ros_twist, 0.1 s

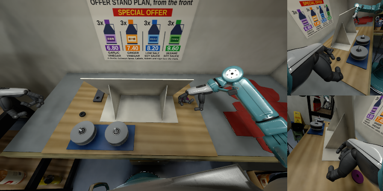R 385 -282 91, -39 27 -88, 58 82 0, 33, tips 15 14 110, 16 81 111, 7 43 74. L 430 390 164, -36 -30 -89, -64 77 0, 18, tips 17 -23 107, 17 -70 108, 6 -43 74. Base. Camera 130 -13 526, 65 -11 -75, -16 -99 0

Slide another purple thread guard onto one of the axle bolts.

right_twist: {linear: {x: 0.157, y: -0.136, z: -0.052}, angular: {x: 0.05, y: 0.01, z: -0.57}}
right_gripper: {position: 0.040}
right_thumb: {thumb_x: 0.006, thumb_y: -0.008, thumb_z: 0.031}
right_index: {index_x: 0.007, index_y: 0.009, index_z: 0.029}
right_middle: {middle_x: 0.000, middle_y: 0.000, middle_z: 0.000}
left_twist: {linear: {x: 0.000, y: 0.000, z: 0.000}, angular: {x: 0.00, y: 0.00, z: 0.00}}
left_gripper: {position: 0.018}
left_thumb: {thumb_x: 0.000, thumb_y: 0.000, thumb_z: 0.000}
left_index: {index_x: 0.000, index_y: 0.000, index_z: 0.000}
left_middle: {middle_x: 0.000, middle_y: 0.000, middle_z: 0.000}
cmd_vel: {linear: {x: 0.000, y: 0.000}, angular: {z: 0.00}}
